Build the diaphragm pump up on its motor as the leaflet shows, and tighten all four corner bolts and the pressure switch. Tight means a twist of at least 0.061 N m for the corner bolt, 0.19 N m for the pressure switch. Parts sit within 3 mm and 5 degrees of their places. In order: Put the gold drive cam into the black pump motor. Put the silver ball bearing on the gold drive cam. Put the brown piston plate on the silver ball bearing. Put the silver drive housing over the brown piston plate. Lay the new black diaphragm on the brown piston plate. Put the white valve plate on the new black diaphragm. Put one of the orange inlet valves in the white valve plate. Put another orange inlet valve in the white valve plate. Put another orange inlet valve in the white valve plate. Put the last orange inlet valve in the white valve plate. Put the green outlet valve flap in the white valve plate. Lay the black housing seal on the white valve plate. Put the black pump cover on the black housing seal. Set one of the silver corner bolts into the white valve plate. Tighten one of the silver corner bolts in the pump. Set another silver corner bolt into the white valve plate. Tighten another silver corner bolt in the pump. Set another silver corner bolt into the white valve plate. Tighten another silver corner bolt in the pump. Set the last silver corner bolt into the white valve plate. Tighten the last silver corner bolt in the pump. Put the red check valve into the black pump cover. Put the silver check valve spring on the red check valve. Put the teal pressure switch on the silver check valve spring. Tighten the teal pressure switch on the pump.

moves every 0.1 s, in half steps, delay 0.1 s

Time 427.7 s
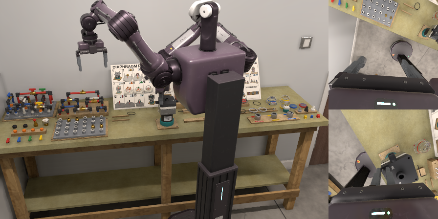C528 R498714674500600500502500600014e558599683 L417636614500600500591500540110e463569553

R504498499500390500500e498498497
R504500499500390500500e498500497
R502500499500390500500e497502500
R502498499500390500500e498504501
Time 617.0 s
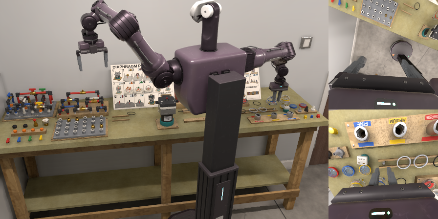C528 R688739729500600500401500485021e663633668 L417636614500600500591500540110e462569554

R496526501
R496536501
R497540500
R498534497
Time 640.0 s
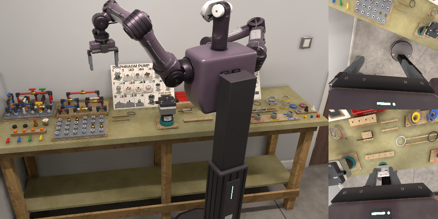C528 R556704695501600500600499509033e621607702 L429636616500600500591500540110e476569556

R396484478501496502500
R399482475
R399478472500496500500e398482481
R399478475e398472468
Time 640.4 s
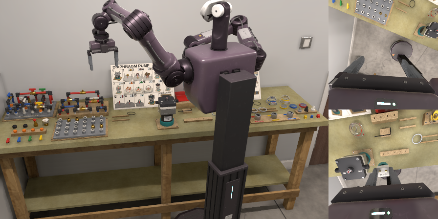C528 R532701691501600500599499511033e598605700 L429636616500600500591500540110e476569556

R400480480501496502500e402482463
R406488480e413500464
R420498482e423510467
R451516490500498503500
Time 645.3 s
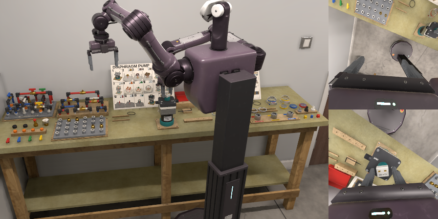C528 R506707685500600500433500426050e575614694 L429636616500600500591500540110e475569556

R503498498500392500500
R503498498500390500500e494468487
R503500498500388500500
R504500499500388500500
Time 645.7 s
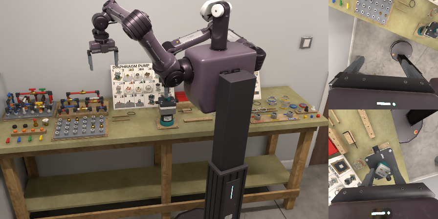C528 R506707685501600500508500400050e574608692 L429636616500600500591500540110e476569556

R504500499500388500500e490468480
R503500500500388500500
R502498499500388500500
R503498498500390500500e489468476
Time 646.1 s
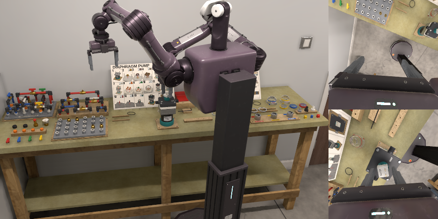C528 R506707685501600500581500441050e572601687 L429636616500600500591500540110e476569556

R503498498500390500500
R504498499500388500500e494490489
R504498499498388501500e500502500
R503500500498390501500e498504501
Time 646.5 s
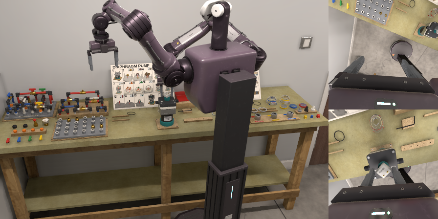C528 R506707685500600500597499523050e571597685 L429636616500600500591500540110e476569556

R503498500500390500500e497504500
R503498498500388500500e500506503
R503498498500388500500e496502498
R503498498500388500500e495500497
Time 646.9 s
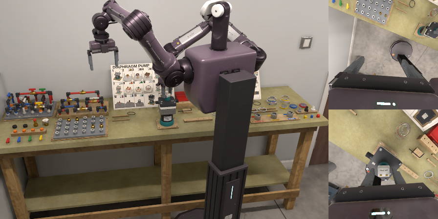C528 R506707685500600500547500588050e571597685 L429636616500600500591500540110e476569556

R503498498500388500500e497502500
R503498498500390500500e497502500
R503498500500390500500e497504500
R503498500500396500460e498500497
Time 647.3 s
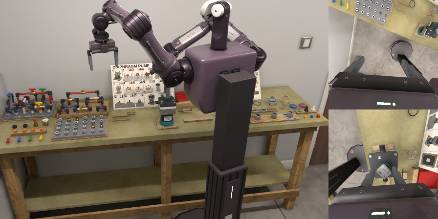C528 R506707684500600500464500593050e571597685 L429636616500600500591500540110e475569556

R503498498500434500460
R503498498500478500460
hold
hold
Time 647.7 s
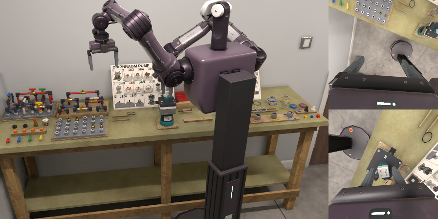C528 R506707685500600500431500572047e571596684 L429636616500600500591500540110e476569556

R504500499500500500460
hold
hold
hold
hold
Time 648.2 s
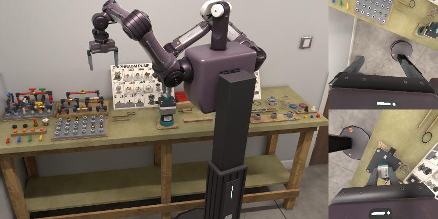C528 R506707685500600500431500572029e571596684 L429636616500600500591500540110e476569556

R506500498500546500500
R505500496498592501500
R505500496498608501500
R505500496498610501500
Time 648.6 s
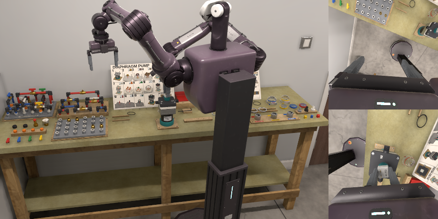C528 R505707685500600500478500598029e573601688 L429636617500600500591500540110e476569556

R505500496500610500500
R506500495500608500500
R505500493501608502500
R505500493500610500500
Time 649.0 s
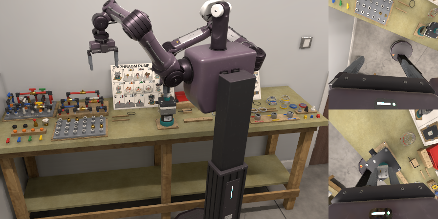C528 R506707685500600500557500582029e575608692 L429636617500600500591500540110e476569555

R504502492500610500500e500532510
R505502491500608500500e498518504
R504502492500608500500e498510501
R504502492500608500500e497506500
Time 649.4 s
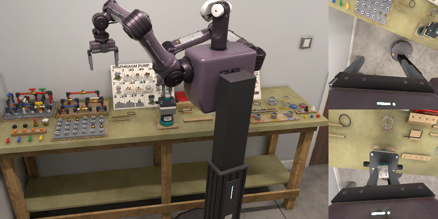C528 R506707686500600500599500514029e575612694 L430636617500600500591500540110e476569555

R503500490500608500500e498508501
R501500492500608500500e496502498
R500500490500608500500e495500497
R498500491500610500500e495500497
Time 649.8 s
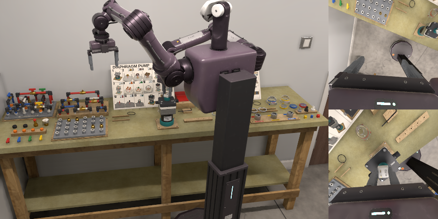C528 R506707686500600500578500437029e575612694 L430636616500600500591500540110e476569556

R498500491500610500500e496502498
R498500491500608500500e497506500
R498500494500608500500e496502498
R498500494501608502500e496502498
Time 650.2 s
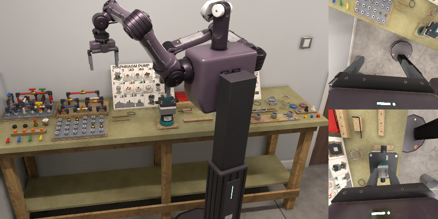C528 R507707685501600500506500400029e575612694 L430636616500600500591500540110e476569556

R498500494501608502500e496502498
R496500495500602500521
R498500497501564502500
R498500497501522502500e496502498
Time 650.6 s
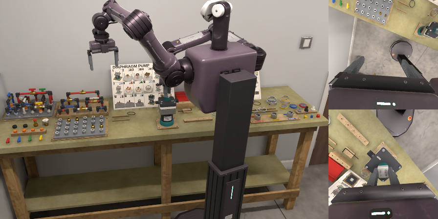C528 R507707685501600500442500418029e576614694 L430636616500600500591500540110e475569556

hold
hold
hold
R506498501500492500500
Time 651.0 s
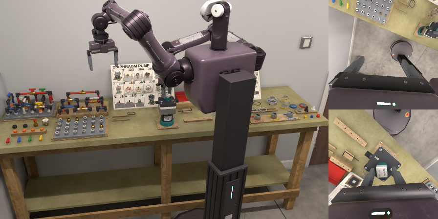C528 R505708684501600500441500419050e575614694 L429636616500600500591500541110e475569556

R506498501500452500500
R504498499500410503500
R503498498500392500500e492470486
R502500499500390500500
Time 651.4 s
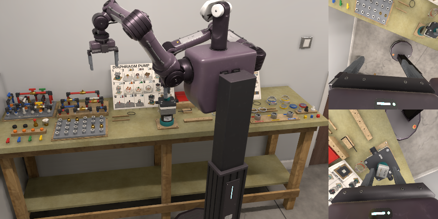C528 R506708685500600500494500400050e575610693 L430636616500600500591500540110e475569556

R502498499500390500500e487468480
R503498498500390500500
R503498498500388500500
R504500499500388500500e486468476
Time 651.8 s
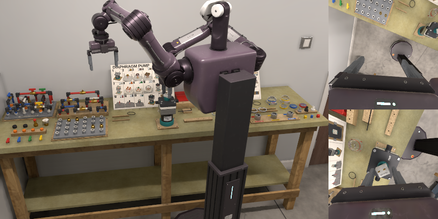C528 R506708684500600500571500430050e573603689 L429636616500600500591500540110e476569556

R504498499501388502500
R504498499501388502500
R503498500500390500500e494496492
R502498499500390500500e496502498
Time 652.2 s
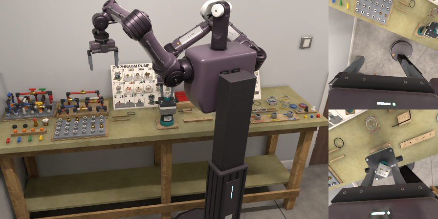C528 R506708685500600500600500508050e571597685 L429636616500600500591500540110e475569556

R503498500500388500500e496502498
R503498500500388500500e497504500
R503500498500390500500e497504500
R503498498500388500500e496502498
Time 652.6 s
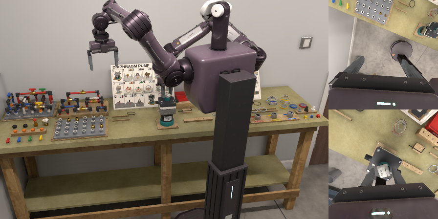C528 R506708685500600500560500580050e571597685 L429636616500600500591500540110e476569556

R503498500500388500500e496502498
R503500500500390500500e497504500
R503500500500388500500e497504500
R503498500500388500500e497504500
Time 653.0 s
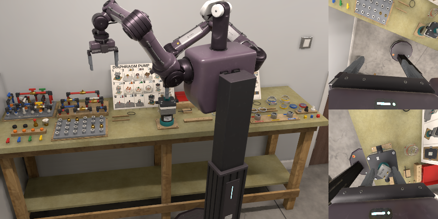C528 R506708685500600500478500598050e571597685 L429636616500600500591500540110e476569556

R503498500500388500500e496498495
R503498498500396500460e496500498
R503498498500436500460
R503498498500478500460
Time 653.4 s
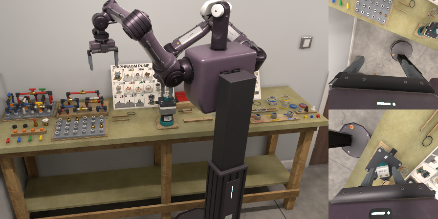C528 R506708685500600500420500560047e571597684 L429636616500600500591500540110e475569556

R503498498500498500460
R502498499498502501466
hold
R502498499500500500500
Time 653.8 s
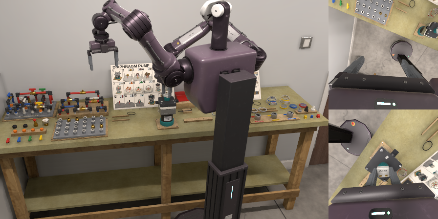C528 R506708685500600500419500559033e571597684 L429636616500600500591500540110e475569556

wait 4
R503500498500548500500
R503500498500594500500
R503498498500610500500
R503498498500612500500
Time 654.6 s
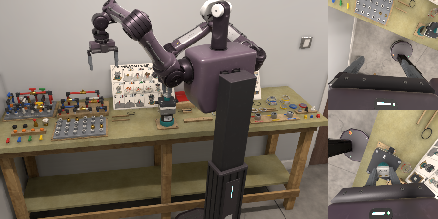C528 R506708685500600500454500589033e572602688 L429636616500600500591500540110e475569556

R503500495500612500500
R503500495500612500500
R503498495500612500500
R505498493500612500500
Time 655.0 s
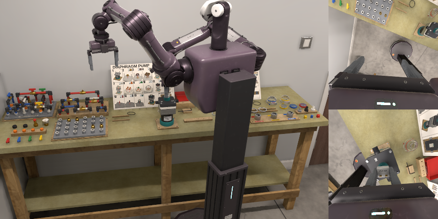C528 R506708685500600500537500593033e574609692 L429636617500600500591500540110e475569555

R504498492500612500500
R504498492500612500500e500512503
R504498492500612500500e493496495
R504498492500610500500e495500497
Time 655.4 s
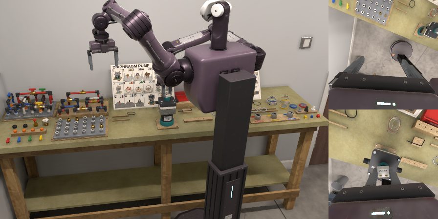C528 R506708686500600500595500532033e575613694 L430636617500600500591500540110e476569555

R504498492500610500500e496502498
R501498492500612500500e496504498
R501498492500612500500e495500497
R501498492500612500500e496502498
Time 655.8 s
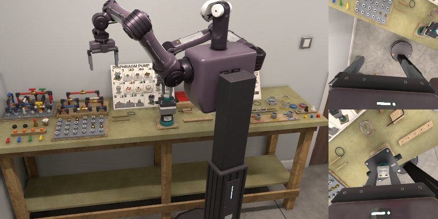C528 R506708686500600500586500449033e576613694 L430636616500600500591500540110e476569556

R499498493500612500500e492502496
R499498493500610500500e495500497
R499498493500610500500e496502498
R498498494500612500500e495500497
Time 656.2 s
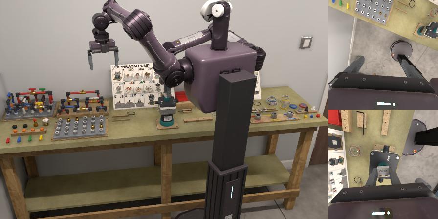C528 R506708685500600500519500402033e575613694 L430636616500600500591500540110e476569556

R498498494500612500500
R499500496500604500517e496502498
R499498496500564500500
hold
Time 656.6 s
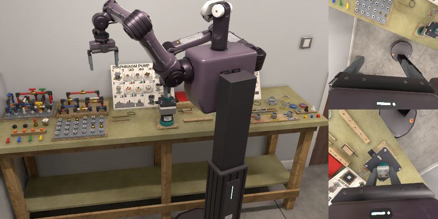C528 R506708685500600500444500417033e575613694 L430635616500600500591500541110e475569556

hold
R503500500500500500500
hold
R506498501501492502500
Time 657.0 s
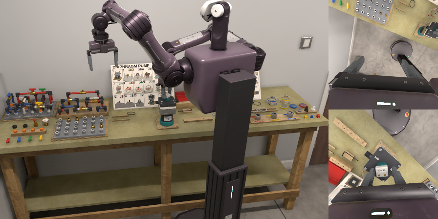C528 R505708685500600500441500420050e575614694 L429636616500600500591500541110e476569556

R506498498501452502500
R503498498500410500500e489472486
R500498497500392500500
R500498497500390500500
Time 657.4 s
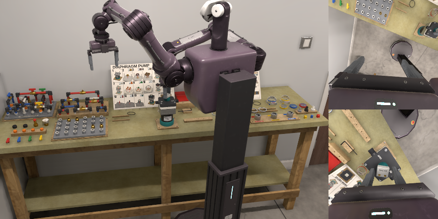C528 R506708685500600500483500401050e574608692 L430636616500600500591500540110e475569556

R503500498500388500500e488466479
R504498499500388500500
R506498501500390500500
R504498499500388500500
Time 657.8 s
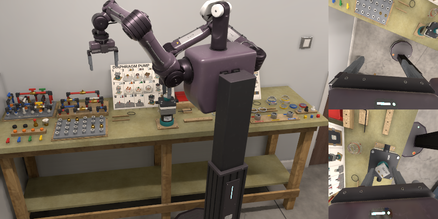C528 R506708685500600500563500422050e572601688 L429636616500600500591500540110e476569556

R503498500501388502500
R502498499501390502500e490484485
R502498499500390500500e494496492
R503500500500388500500e497504500
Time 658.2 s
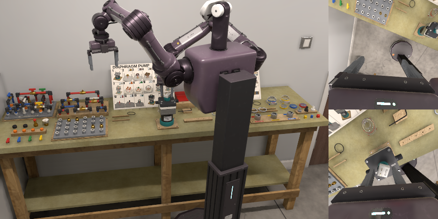C528 R506708685500600500600500497050e571597685 L429636616500600500591500540110e476569556

R503500500500388500500e497502500
R503498498500388500500e496502498
R503498498500390500500e497504500
R503500498500390500500e497504500
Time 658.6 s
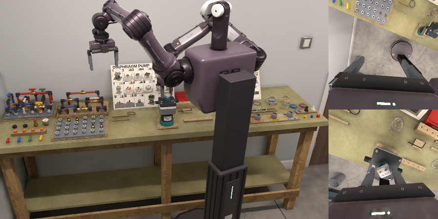C528 R506708685500600500568500574050e571598685 L429636616500600500591500540110e476569556

R503498500500388500500e497502500
R504498499500388500500e500502500
R504498499498388501500e498498497
R503498500498388501500e498498497
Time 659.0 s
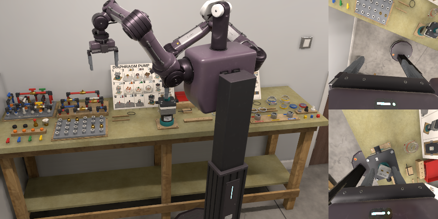C528 R506708685500600500489500599050e571597685 L429636616500600500591500540110e476569556

R503498500501388502500e497504500
R503500498500398500460e498510504
R503500498500438500460
R503498500500478500460
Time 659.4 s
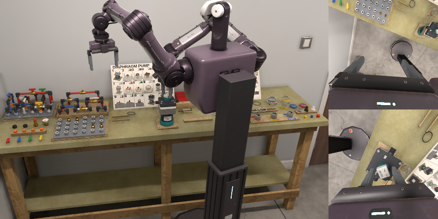C528 R506708685500600500422500563050e571598685 L429636616500600500591500540110e476569556

hold
R503498500500500500464
hold
hold
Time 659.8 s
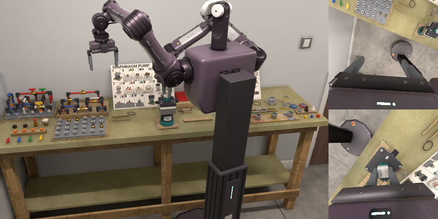C528 R506708685500600500419500559029e571597685 L429636616500600500591500540110e476569556

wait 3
R503500498501548502500
R503498498501596502500
R503498498500612500500
R503498498500612500500
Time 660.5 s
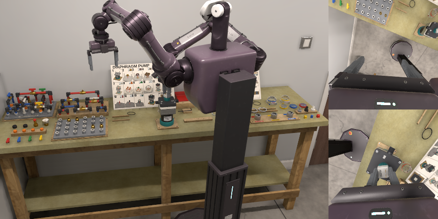C528 R506708685500600500455500589029e573602689 L429636616500600500591500540110e476569556

R505498496501612502500
R505498496500612500500
R505498496500612500500
R505498496500612500500
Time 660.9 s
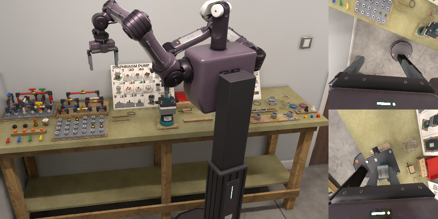C528 R506708685500600500538500592029e575610693 L429636616500600500591500540110e476569556

R503498495500612500500e501524507
R503498495500612500500e496512501
R502498493500612500500e496502498
R502498493500612500500e495500497
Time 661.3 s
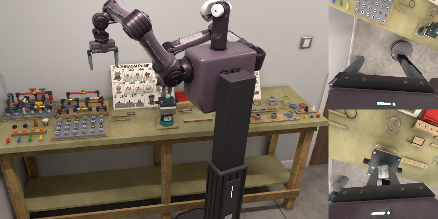C528 R506708686500600500595500531029e575613694 L429636616500600500591500540110e476569555

R502498493500610500500e493498495
R502498493500610500500e493496495
R499498493500612500500e496504498
R499498493500612500500e496502498
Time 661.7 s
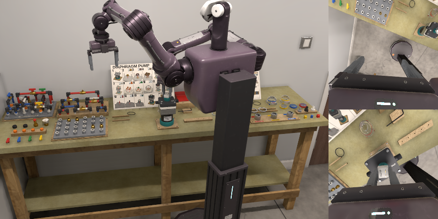C528 R506708686500600500586500449029e576613694 L430636616500600500591500540110e476569556

R499500493500610500500e496502498
R499500493500610500500e496502498
R498500494500612500500e496502498
R498500494498612501500e496502498
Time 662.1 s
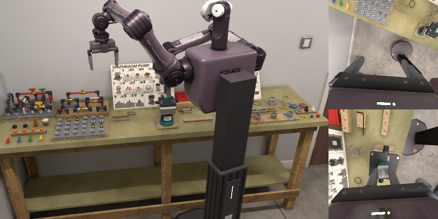C528 R506708685500600500517500402029e575614694 L430636616500600500591500540110e475569556

R498500494501612502500e495498497
R499500496501604502521e497506500
R498500497500564500500
hold
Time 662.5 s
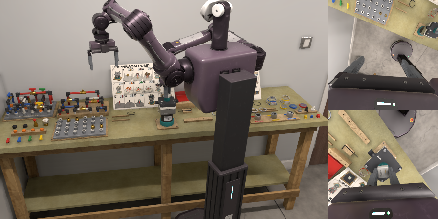C528 R506708685501600500442500418029e575615694 L430636616500600500591500540110e475569556

R498500497500502503500
hold
hold
R504498499500490500500
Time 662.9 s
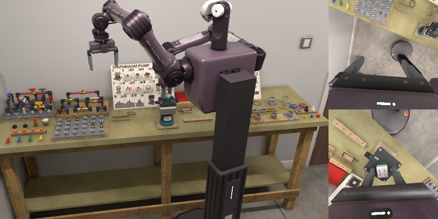C528 R505708685500600500439500421050e575615695 L429636616500600500591500541110e475569556

R506498498500450500500
R505498496500406500500e489472486
R503498498501386502500
R503496500501384502500
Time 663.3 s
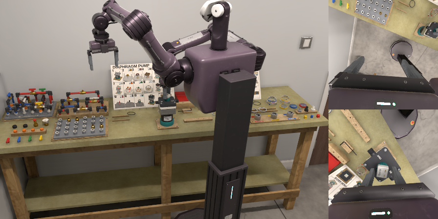C528 R506708685500600500484500401050e575610693 L430636616500600500591500540110e476569556

R502498499500384500500e487466480
R502498499500382500500
R504498499500384500500
R504498499501384502500e486466473
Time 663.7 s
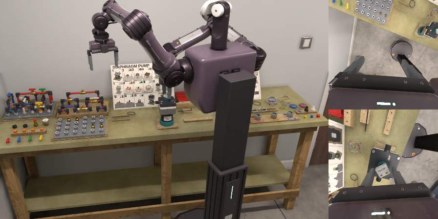C528 R506708685500600500567500426050e573602689 L429636616500600500591500540110e475569556

R503498500501382502500
R503498498500384500500
R503498498500384500500e490488485
R503498500500384500500e495500497
